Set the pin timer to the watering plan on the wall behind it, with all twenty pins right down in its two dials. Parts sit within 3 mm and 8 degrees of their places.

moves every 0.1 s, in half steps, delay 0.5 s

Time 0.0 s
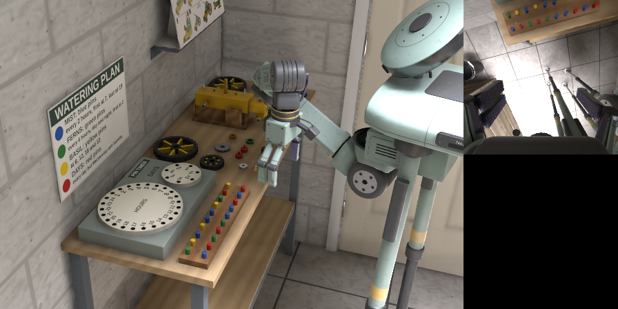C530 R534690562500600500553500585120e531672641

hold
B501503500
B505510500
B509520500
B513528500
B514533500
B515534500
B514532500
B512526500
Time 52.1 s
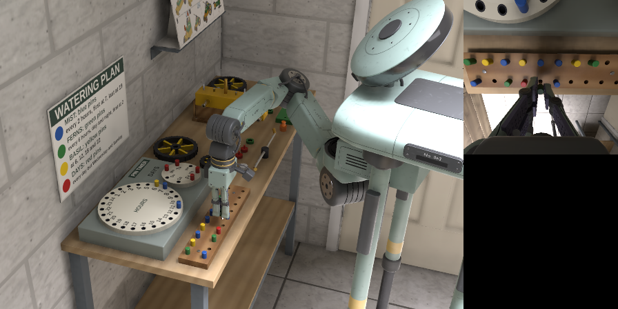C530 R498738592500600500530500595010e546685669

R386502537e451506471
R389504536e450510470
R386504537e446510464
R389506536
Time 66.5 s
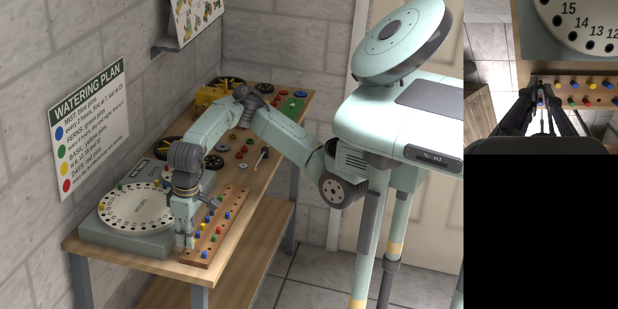C530 R476740561500600500530500595011e512687644

R411498529
R407500531
R410500531
R410500531
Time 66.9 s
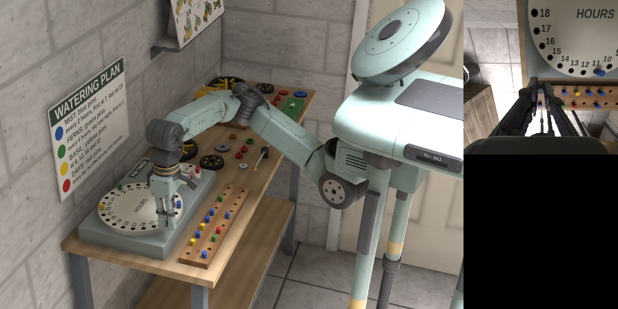C530 R463730565501600500530500595011e511684640

R415506527
R424514524
R442520518
R472522508
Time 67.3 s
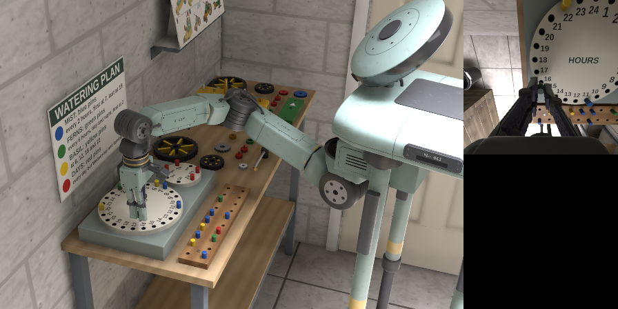C530 R444729572501600500530500595011e506687634

R493518502
R500510500
hold
hold
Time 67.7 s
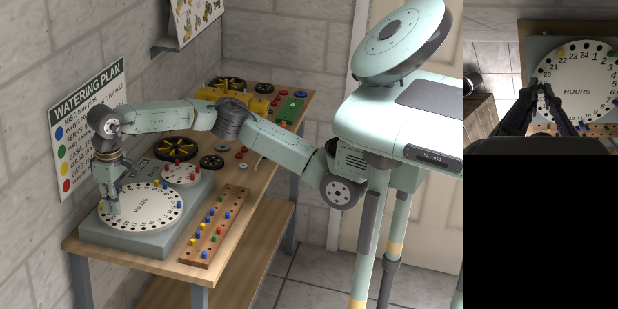C530 R426729578501600500530500595011e501689625

hold
R501504498
R501506498
R503512500
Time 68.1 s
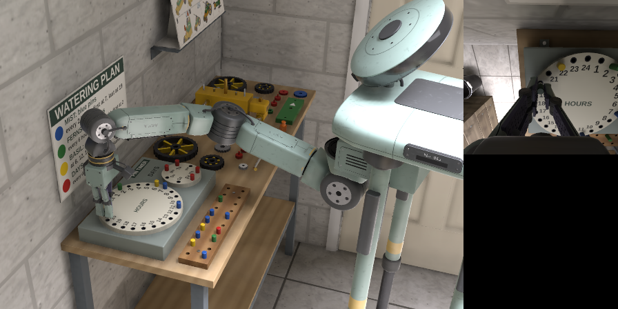C530 R423733579500600500530500595011e499691623

R502516501
R500520500
R498518499
hold
hold
